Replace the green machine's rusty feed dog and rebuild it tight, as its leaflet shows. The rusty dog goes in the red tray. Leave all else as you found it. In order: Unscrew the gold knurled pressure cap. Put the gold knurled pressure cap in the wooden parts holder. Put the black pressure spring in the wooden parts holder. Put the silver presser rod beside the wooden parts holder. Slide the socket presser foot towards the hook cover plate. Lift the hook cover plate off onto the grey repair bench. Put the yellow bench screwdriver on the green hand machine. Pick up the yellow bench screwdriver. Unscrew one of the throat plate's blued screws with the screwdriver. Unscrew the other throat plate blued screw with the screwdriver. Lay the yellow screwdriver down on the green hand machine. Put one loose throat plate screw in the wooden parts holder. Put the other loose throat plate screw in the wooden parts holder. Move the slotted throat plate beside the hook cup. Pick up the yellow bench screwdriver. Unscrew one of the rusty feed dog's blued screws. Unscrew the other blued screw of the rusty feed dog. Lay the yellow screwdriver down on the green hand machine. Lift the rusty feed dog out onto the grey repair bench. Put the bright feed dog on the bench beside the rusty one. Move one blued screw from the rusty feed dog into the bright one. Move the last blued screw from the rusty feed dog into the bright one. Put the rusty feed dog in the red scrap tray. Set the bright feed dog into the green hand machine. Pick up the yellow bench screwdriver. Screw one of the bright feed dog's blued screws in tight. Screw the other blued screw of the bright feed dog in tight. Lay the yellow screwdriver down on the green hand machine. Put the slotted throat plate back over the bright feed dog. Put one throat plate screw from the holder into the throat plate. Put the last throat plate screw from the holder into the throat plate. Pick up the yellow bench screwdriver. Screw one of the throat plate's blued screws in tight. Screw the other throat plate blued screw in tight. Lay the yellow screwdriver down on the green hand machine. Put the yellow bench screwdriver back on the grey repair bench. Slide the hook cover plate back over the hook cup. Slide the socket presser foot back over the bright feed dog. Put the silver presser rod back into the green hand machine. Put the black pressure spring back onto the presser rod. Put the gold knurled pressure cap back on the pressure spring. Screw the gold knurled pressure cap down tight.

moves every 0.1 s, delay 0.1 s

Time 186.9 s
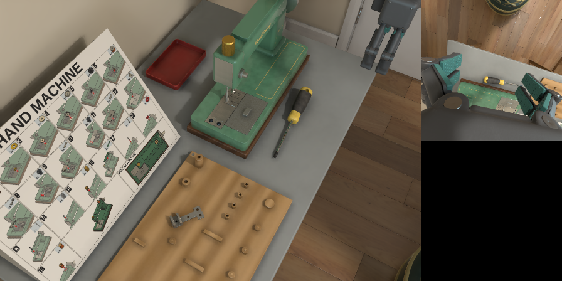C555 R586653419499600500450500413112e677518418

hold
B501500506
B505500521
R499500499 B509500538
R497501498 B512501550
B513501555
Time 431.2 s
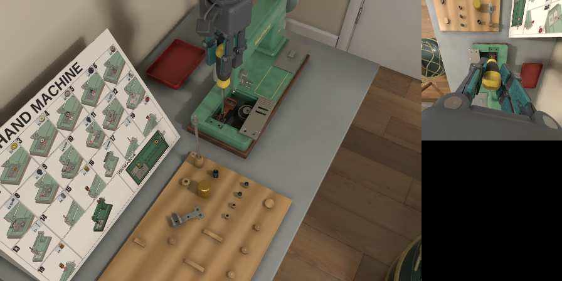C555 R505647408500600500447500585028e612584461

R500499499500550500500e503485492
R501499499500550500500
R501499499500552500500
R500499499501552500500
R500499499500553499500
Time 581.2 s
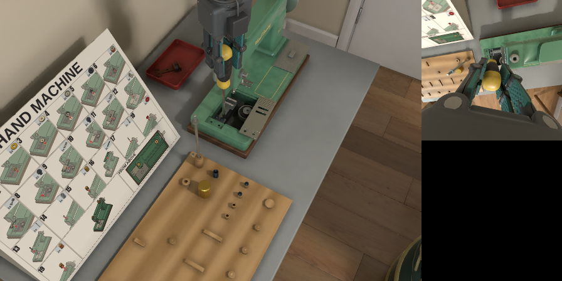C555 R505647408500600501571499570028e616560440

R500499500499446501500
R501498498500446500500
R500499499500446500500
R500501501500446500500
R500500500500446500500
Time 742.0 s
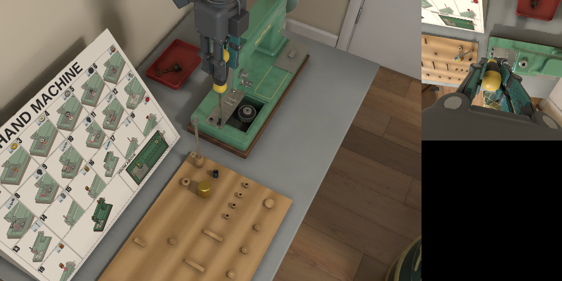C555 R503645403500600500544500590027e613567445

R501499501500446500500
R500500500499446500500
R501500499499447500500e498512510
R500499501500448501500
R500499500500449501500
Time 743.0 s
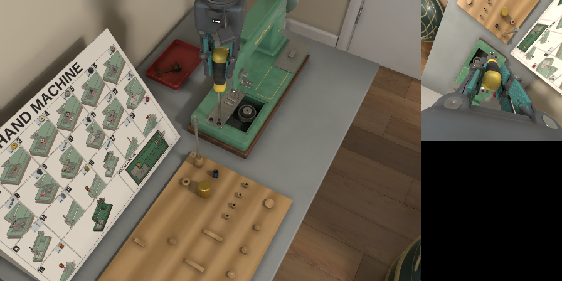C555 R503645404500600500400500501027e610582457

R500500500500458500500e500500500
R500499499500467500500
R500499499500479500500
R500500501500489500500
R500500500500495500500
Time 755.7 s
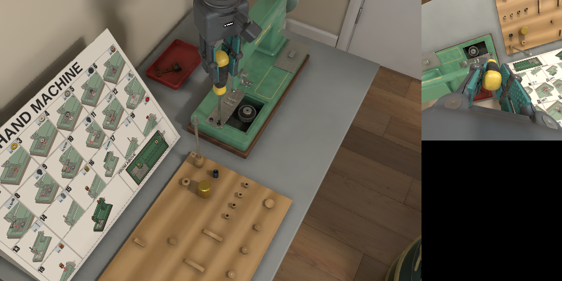C555 R503647403500600500405500470027e610583456

R500501500500545500500
R500500500500490500500
hold
hold
hold
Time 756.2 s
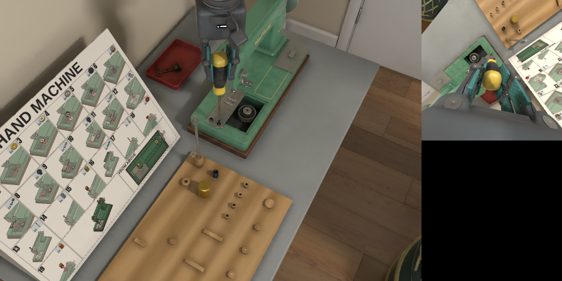C555 R502647403500600500401500486027e610583456

hold
R500501500500508500500
R500502501500516500500
R500502500500519500500
R500502500500519500500
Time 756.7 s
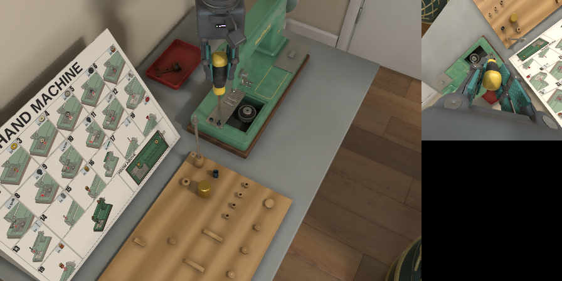C555 R503647403500600500400500502027e610582456

R500502500500519499500
R500502500500520499500
R500502500500521499500
R500502500500520499500
R500502500500513499500
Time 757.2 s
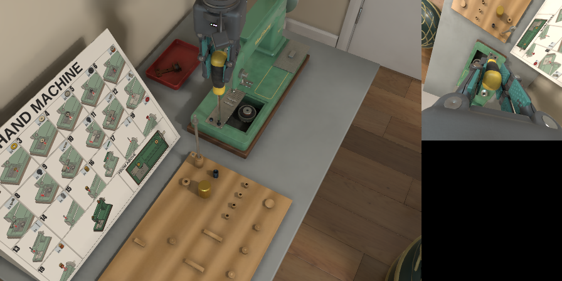C555 R502647403500600500407500536027e610579454

hold
hold
R500502500500508499500
R500502500500514499500e501495496
R500502500500516499500
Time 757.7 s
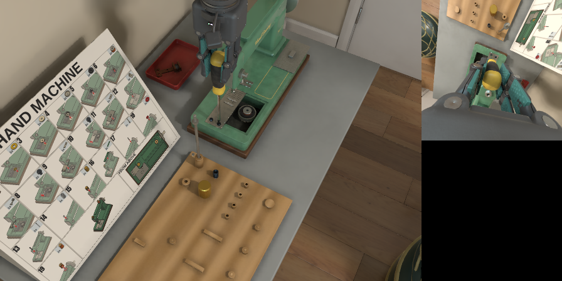C555 R502647403500600500412500548027e611578453

R500502500500515499500
R500502500500510499500
hold
hold
R500502500500497500500
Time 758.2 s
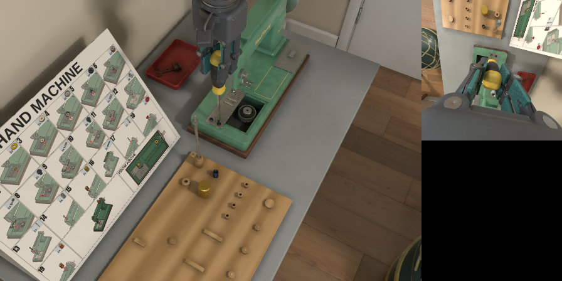C555 R502647403500600501420500561027e611577453

R500501500500492500500
R500499500500494500500
R500496500
R500494500500499500500
R500494499
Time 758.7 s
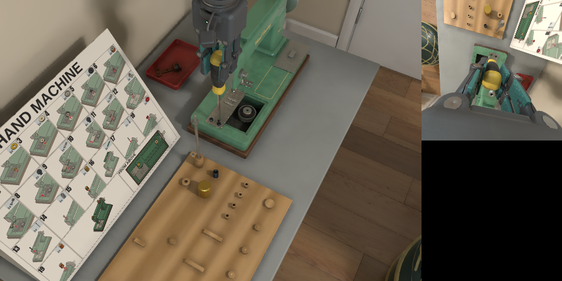C555 R502646403500600500416500555027e611577453

hold
hold
hold
R499499501500483500500
R497499503500466500500
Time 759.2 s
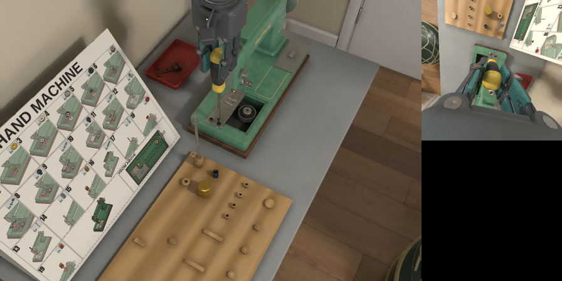C555 R502644403500600500410500545027e611578453

R495500504500461500500
R495499503500461500500
R496499502500461500500
R496499503500461501500
R497499503500464501500
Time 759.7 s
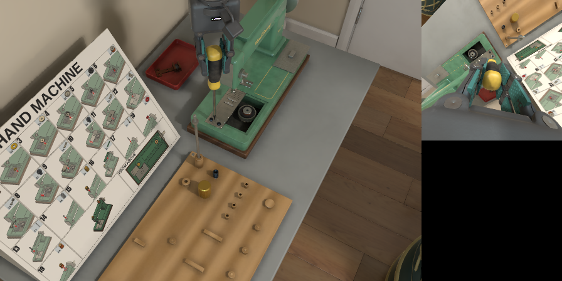C555 R499644405500600500404500471027e609584455

R497499502500469500500
R498499501500478500500
R499500500500487500500
R500500500500494500500
hold
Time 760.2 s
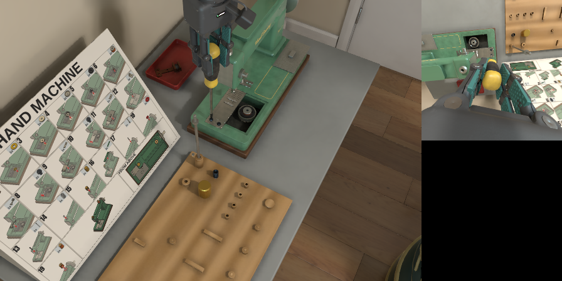C555 R499644406500600500421500438027e608587456

hold
R501501499500498500500
R501502499500496500500
R500502499
R500502499500501500500
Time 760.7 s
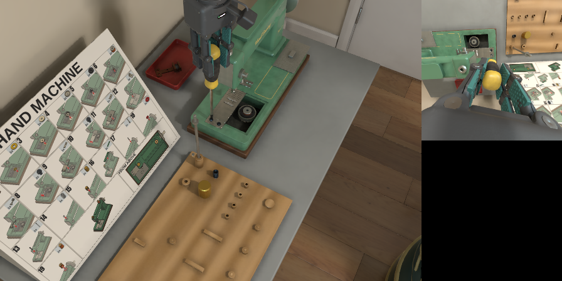C555 R499645405500600500424500436027e607588456

R500502500500510500500e501495498
R500502500500520500500
R500501500500534500500
R499501499501546500500
R499501500501551499500
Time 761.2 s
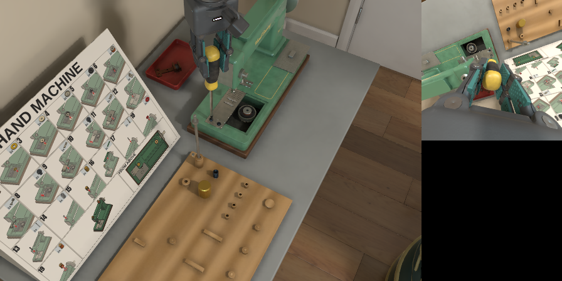C555 R498646405500600500402500481027e608584454

R499501500500551499500
R499502501500552500500
R500502500501552499500
R499502500501552499500
R500502500501552499500e502487489
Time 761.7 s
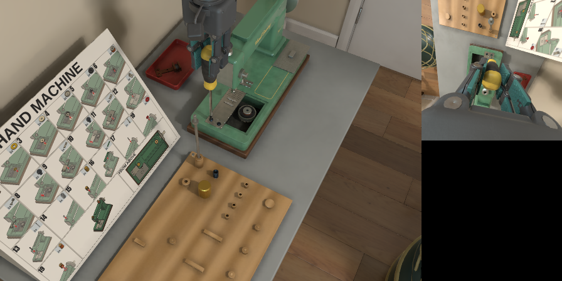C555 R498646406500600500431500573027e609579451

R500502502500551499500
R500502502501551499500
R501502501501551499500
R502502501502551499500
R502502501501552499500e503485487
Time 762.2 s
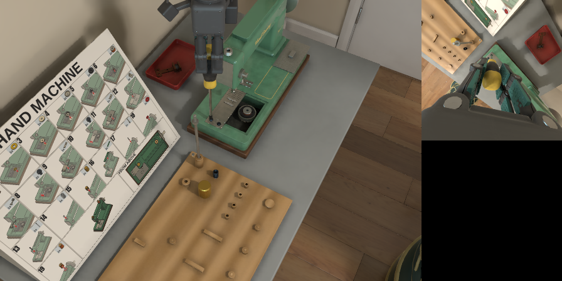C555 R498646407500600499523501597027e611573447

R502502501501552498500
R502502500501552498500
R502502500502547498500
R502499501502525498500
R501496500501500498500
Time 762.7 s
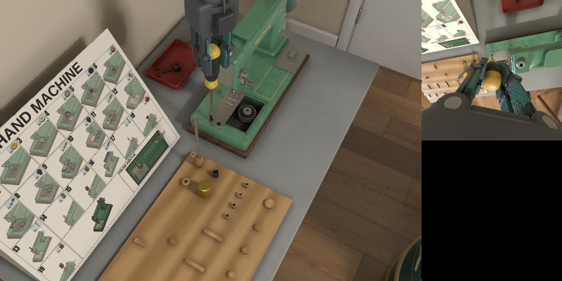C555 R499646407499600499587501549027e613566441

R500495498501473499500
R500495496501454500500
R499497497501447500500e496511508
R499499499500446500500
R500500500500447500500
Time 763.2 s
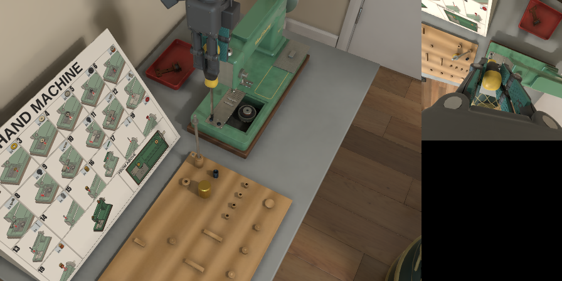C555 R498644406500600500526499597027e611571445

R500500500500448500500
R500499500499448500500
R500500499499448500500e499511509
R500500500500449501500
R500500500500449501500
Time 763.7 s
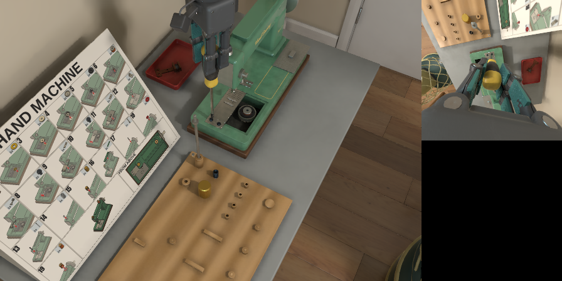C555 R498644406500600500432500574027e609578450

R500500499500449500500
R500500500500449500500
R500500499500448500500
R500499499500449500500
R500499500500454500500e499506503
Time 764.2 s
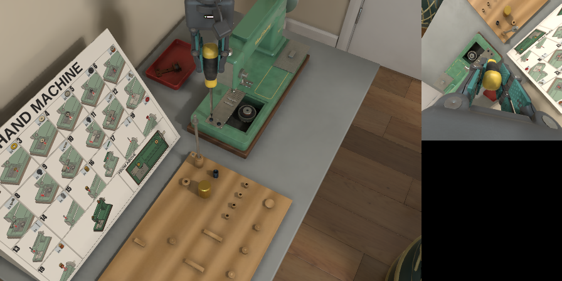C555 R498644406500600500401500484027e608585454

R500500500500461501500
R501499499500471501500
R501499499500483500500
R500500500500491500500
hold
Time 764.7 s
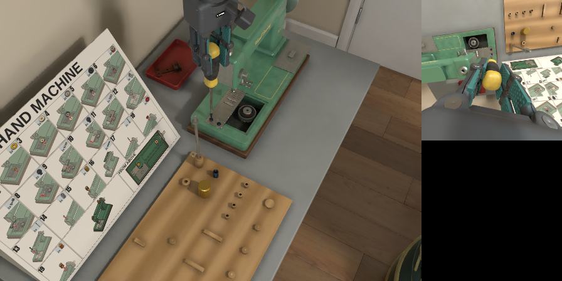C555 R498644406500600500420500440027e608586456

hold
hold
R501501499500502500500
R501502498500504500500
R501502498
R500502499500503500500
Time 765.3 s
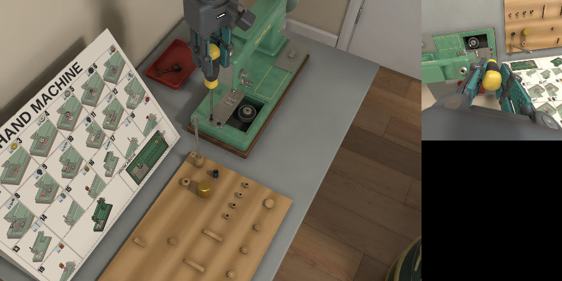C555 R499645406500600500418500443027e608587456

R500502500500510500500
R500503500500520499500
R500502499500534499500
R499501499500547500500
R499501500500551499500
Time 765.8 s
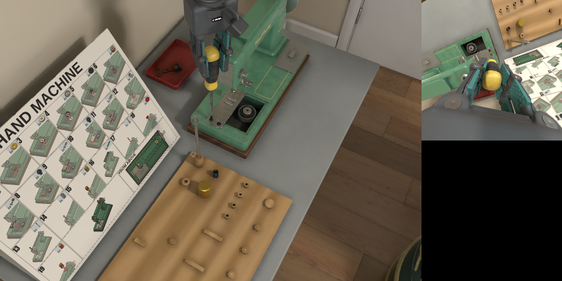C555 R498646405500600500402500481027e608584454

R499502501500552499500
R500502500500552499500
R500502500501552499500e502487490
R500502500501552499500
R500502501501552499500
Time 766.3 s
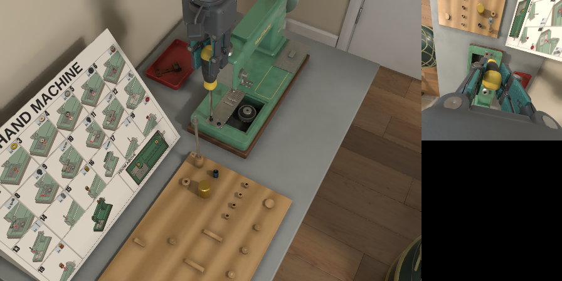C555 R498646406500600500432500573027e609578450

R500502501500552499500
R500502502500552499500
R501502501501551499500
R502502500501552499500e503484487
R502502500501552499500
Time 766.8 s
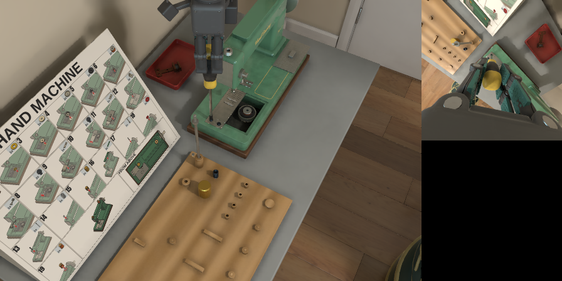C555 R498646407500600499525501597027e611572446

R502502500501552499500
R502502500501552498500
R502500501501536498500
R501497500501510499500
R500496499501483499500
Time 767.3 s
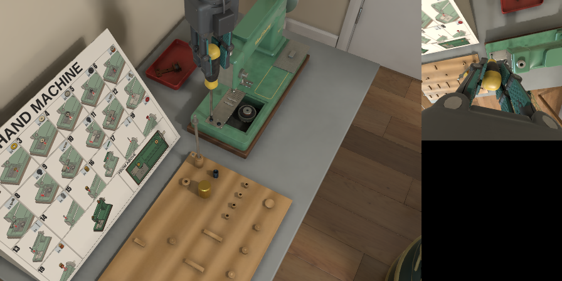C555 R499646407499600499587501548027e612566442

R500495497501460499500
R499497497501449500500
R499499499500448501500e498510509
R500499500500448500500
R500499500500449500500
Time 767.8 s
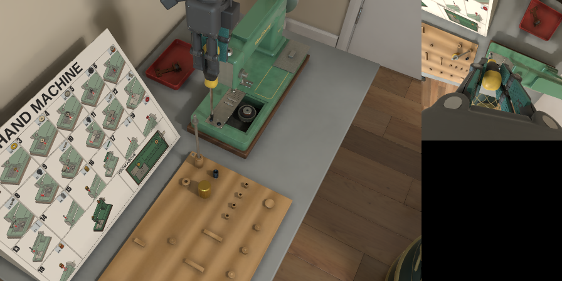C555 R499644406500600500526500597027e611572446

R499500499500448501500
R500500500499448501500
R500499500500449500500
R500499500500449500500
R500500499500449500500e498509506
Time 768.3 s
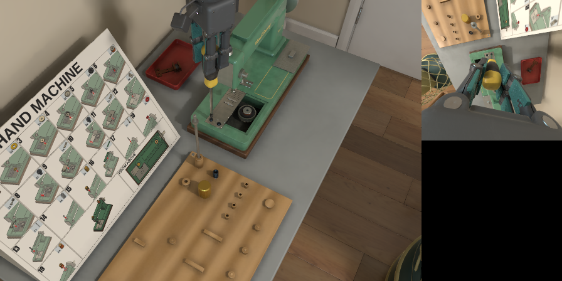C555 R498644406500600500433500574027e609579451

R500500499500448500500
R500500499500448500500
R500500499500448501500
R500499500500450501500
R501500500500458500500
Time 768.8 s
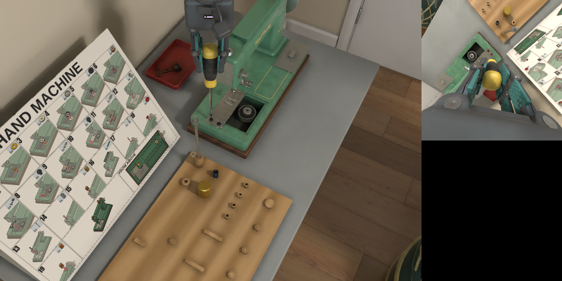C555 R498644406499600500401500484027e608585455

R500500500500467500500
R500499500500477500500
R501499500500487500500
R501500499500495500500
R500500499
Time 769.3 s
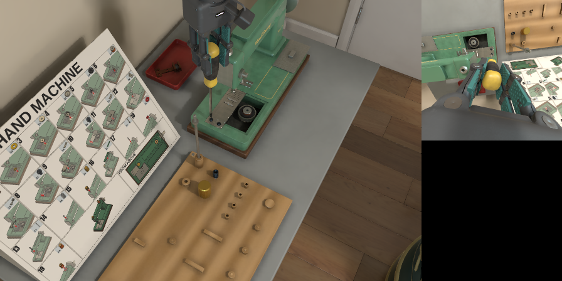C555 R498644406500600500420500440027e608587456

hold
R500499500500500500500
hold
R501501499500502500500
R501503498500504500500
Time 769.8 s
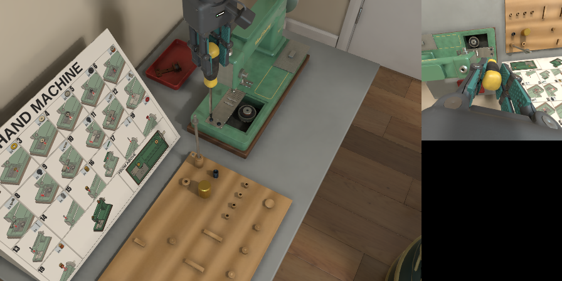C555 R498645406500600500419500441027e608587456

R501503499500503500500
R500502499500503500500
R500502500500510500500
R500503500500520500500e502492496
R500501500500535500500e502485492
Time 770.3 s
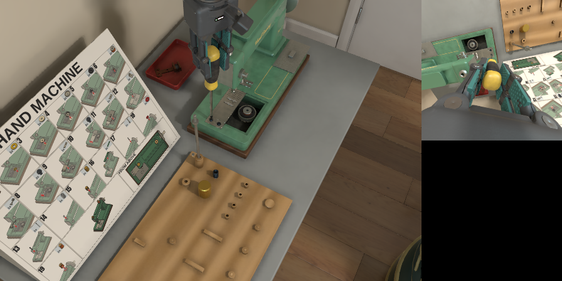C555 R499646406500600500410500457027e608586455

R500501499500547499500
R499502500501551499500
R499502500501552499500
R500502500500551499500e502488491
R500502500500552499500
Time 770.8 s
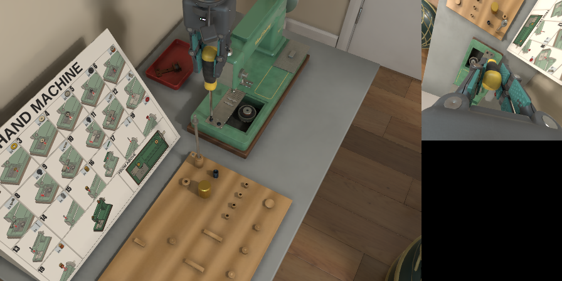C555 R498646406500600500413500549027e609579451

R500502501501552499500
R500502501501552499500
R500502501501552499500
R500502501501553499500
R501502501501552499500e502486487
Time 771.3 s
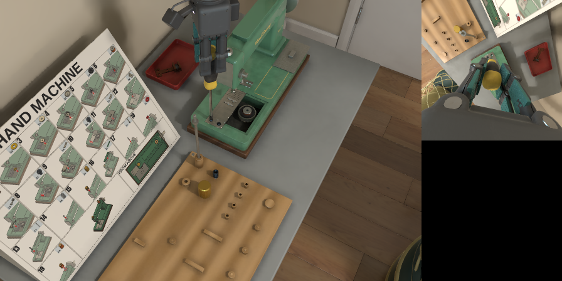C555 R498646406500600499495501600027e610573447

R501502501501552499500
R502502501501552499500
R502502500501553498500
R502502500501553498500e502486481
R502500500501535498500
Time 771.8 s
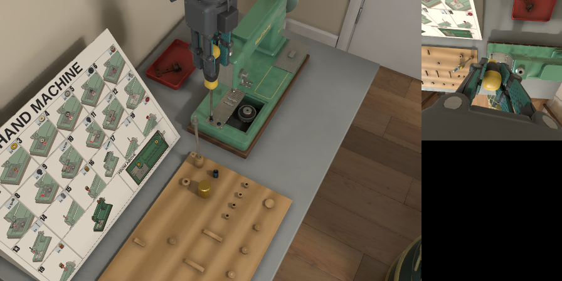C555 R499646407499600498582502557027e613565440

R501497500502508498500
R500495499501480499500
R500495498501459499500
R500497497500449500500
R499499498500446500500
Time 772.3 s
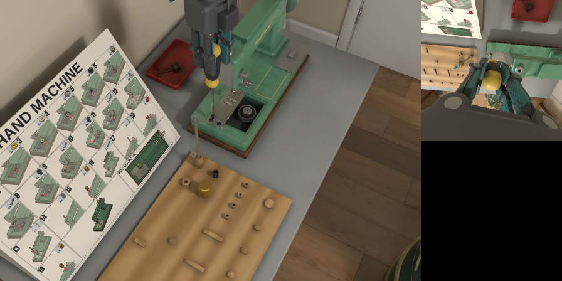C555 R499644406501600500551500586027e611568442

R499500500500446501500e497511511
R500499500500448501500
R500499499500449500500
R500500500500449500500
R500500501499449500500
